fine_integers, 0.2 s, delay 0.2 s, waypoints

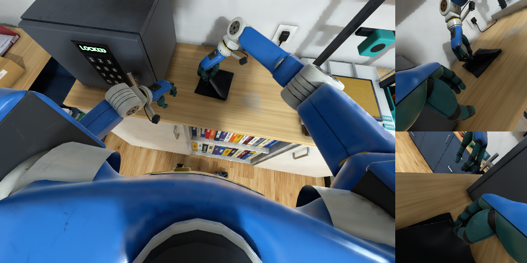R 594 47 926, 0 1 -100, -37 93 1, 0, tips 16 44 122, 21 55 124, 4 57 123. L 428 183 962, 19 -10 -98, -92 33 -21, 40, tips 15 -20 125, 21 -74 125, 4 -74 125. Base. Camera 109 12 1491, 35 6 -93, 17 -99 0
59385,4651,92627,5843,-30855,-160,0,1563,4364,12153,2096,5472,12381,433,5710,12331,42816,18341,96203,-17469,24775,-2865,3971,1533,-1951,12458,2104,-7400,12544,425,-7444,12537,0,0,0

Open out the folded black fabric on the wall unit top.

60606,1884,99724,4106,-30854,-2615,0,1672,4815,11979,2060,5001,12195,430,5794,12367,42289,16721,96229,-19219,25129,-5473,3971,1530,-1897,12458,2104,-7473,12546,422,-7484,12545,-33,34,-5
